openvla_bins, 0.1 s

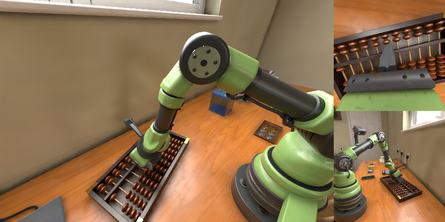R -91 153 447, -37 47 80, 56 -57 60, 0. Camera 425, 0 -83 -56

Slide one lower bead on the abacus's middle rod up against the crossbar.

131 122 129 129 129 126 0
